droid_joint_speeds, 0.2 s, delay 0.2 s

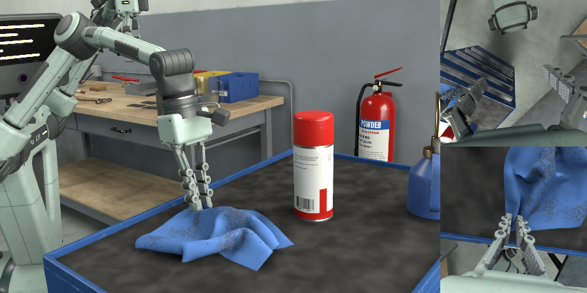R joints 140 -12 126 86 40 69 -6, 554 -446 22, 12 -13 -98, -73 -68 -1, 10. L joints 142 8 -89 66 -42 115 -110, 405 -36 245, 0 0 -100, 0 100 0, 116. Torso joints 255. Camera 576 -1196 331, 3 96 -27, 100 -4 -6

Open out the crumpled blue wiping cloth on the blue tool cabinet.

[-0.01, 0.00, 0.00, 0.01, 0.01, -0.01, 0.00, 0.98, 0.00, 0.00, 0.00, 0.00, 0.00, 0.00, 0.00, 0.00, 0.000]
